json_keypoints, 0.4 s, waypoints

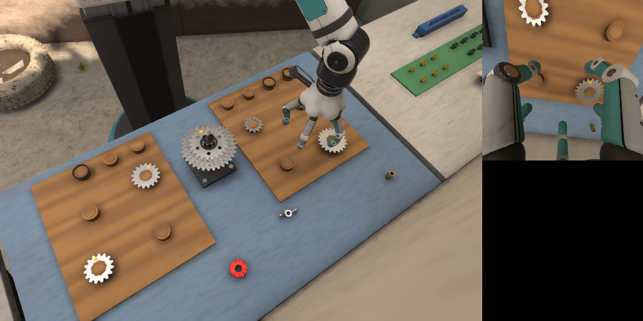R 581 379 118, 0 -1 -100, 51 86 -1, 118, tips 0 -67 147, 63 -20 147, 39 54 146, -39 54 147, -63 -20 147. Base. Camera 942 21 770, -43 20 -88, 33 94 5
{"arm": {"points": [581.8, 379.8, 237.8, 546.3, 319.8, 118.3, 616.7, 438.5, 117.4], "thumb": [0.0, -67.0, 146.7], "index": [63.3, -20.4, 147.1], "middle": [39.4, 54.2, 146.4], "ring": [-39.4, 54.2, 146.7], "little": [-63.4, -20.4, 146.6]}, "base": [0.0, 0.0, 0.000]}

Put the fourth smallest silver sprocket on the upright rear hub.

{"arm": {"points": [593.4, 470.5, 174.2, 560.8, 409.5, 54.1, 625.7, 532.1, 54.3], "thumb": [0.0, -67.2, 146.7], "index": [63.6, -20.8, 147.0], "middle": [39.5, 54.6, 146.4], "ring": [-39.5, 54.6, 146.7], "little": [-63.7, -20.4, 146.5]}, "base": [-0.1, 0.0, 0.000]}
